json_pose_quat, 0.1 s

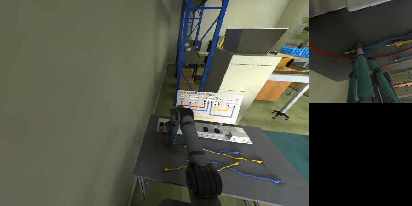R 599 133 21, -25 1 -97, 47 -87 -13, 35. Base. Camera 26 183 856, 80 14 -58, 17 -99 0
{"arm": {"position": [0.599, 0.133, 0.021], "rotation": [0.037, -0.960, -0.250, 0.119], "gripper": 0.035}, "base": [0.000, 0.000, 0.000]}

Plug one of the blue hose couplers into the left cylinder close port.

{"arm": {"position": [0.597, 0.134, 0.015], "rotation": [0.037, -0.961, -0.249, 0.116], "gripper": 0.036}}
